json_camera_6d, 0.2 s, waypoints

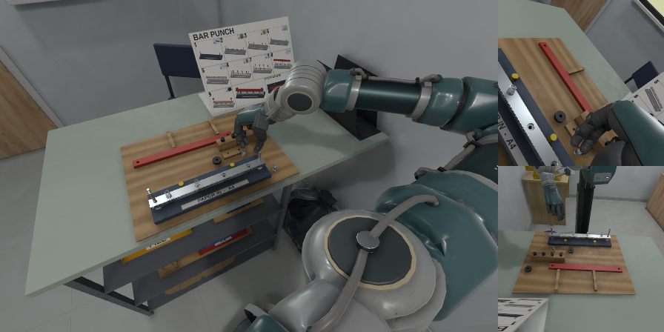R 4 -54 569, -1 64 76, -79 -48 39, 23, tips 15 28 125, 24 66 125, 7 66 126, -10 40 66, -21 39 59. Base. Camera 1348, 0 -65 -76
{"arm": {"position": [0.004, -0.054, 0.569], "rotation": [-0.618, 0.598, -0.511, -0.786, -0.476, 0.394], "gripper": 0.023, "thumb": [0.015, 0.028, 0.125], "index": [0.024, 0.066, 0.125], "middle": [0.007, 0.066, 0.126], "ring": [-0.010, 0.040, 0.066], "little": [-0.021, 0.039, 0.059]}, "base": [0.000, 0.000, 0.000]}

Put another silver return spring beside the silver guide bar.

{"arm": {"position": [0.049, -0.060, 0.588], "rotation": [-0.684, 0.554, -0.474, -0.729, -0.527, 0.436], "gripper": 0.023, "thumb": [0.015, 0.028, 0.125], "index": [0.024, 0.066, 0.125], "middle": [0.007, 0.066, 0.126], "ring": [-0.010, 0.040, 0.065], "little": [-0.021, 0.039, 0.059]}, "base": [0.000, 0.000, 0.000]}
